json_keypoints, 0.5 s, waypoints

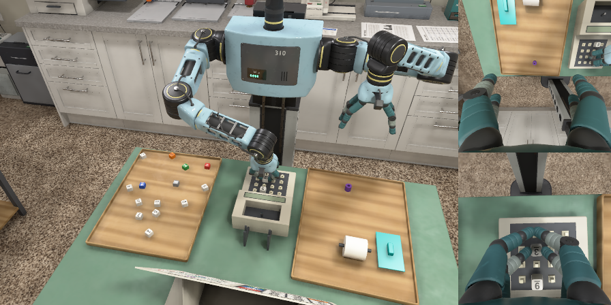R 354 37 53, -42 0 -91, 0 100 0, 0, tips 19 -6 130, 19 5 130, -19 18 131, -19 -12 130. L 357 314 300, 0 0 -100, 0 -100 0, 112, tips 19 66 131, 19 -66 131, -19 -66 131, -19 66 131. Base. Camera 1225 159 909, -73 -20 -66, -24 97 -4
{"right": {"points": [404.3, 36.6, 161.8, 354.3, 26.8, 52.7, 354.3, 46.8, 52.7], "thumb": [18.6, -6.5, 130.0], "index": [18.6, 4.5, 130.3], "middle": [-18.6, 17.8, 130.5], "ring": [-18.6, -12.0, 130.1]}, "left": {"points": [357.0, 314.1, 419.9, 356.8, 248.0, 300.1, 356.8, 379.7, 299.8], "thumb": [18.6, 66.1, 131.0], "index": [18.6, -66.1, 131.0], "middle": [-18.6, -66.1, 131.0], "ring": [-18.6, 66.1, 131.0]}, "base": [0.0, 0.0, 0.000]}

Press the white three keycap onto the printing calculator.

{"right": {"points": [404.1, 36.3, 169.3, 353.9, 26.2, 60.3, 354.0, 46.2, 60.3], "thumb": [18.6, -5.2, 129.2], "index": [18.6, 0.6, 128.4], "middle": [-18.6, 13.5, 128.9], "ring": [-18.6, -8.3, 128.5]}, "left": {"points": [357.3, 314.0, 420.0, 357.0, 247.9, 300.1, 357.0, 379.6, 299.9]}, "base": [0.1, 0.1, 0.000]}
